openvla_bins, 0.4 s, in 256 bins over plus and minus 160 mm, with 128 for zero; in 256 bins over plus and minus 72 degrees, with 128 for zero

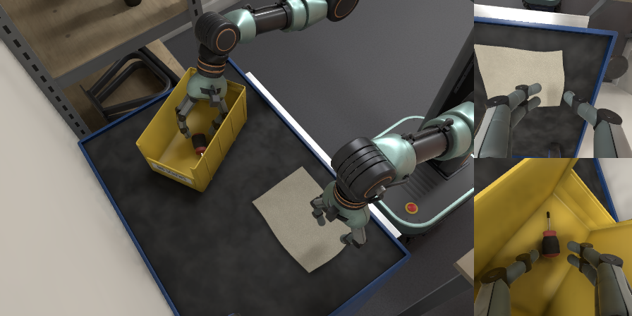R -88 -67 991, -20 80 57, -93 3 -37, 43, tips 0 -31 145, 12 30 147, -12 30 147. L 191 135 815, 4 51 86, 59 68 -43, 34, tips 0 25 145, 12 -26 146, -12 -27 146. Camera 878, -8 -49 -87

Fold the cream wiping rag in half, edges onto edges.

133 95 95 128 128 128 87 128 128 128 128 128 128 128 128 128 132 144 140 129 130 127 72 128 128 128 128 128 128 128 129 128
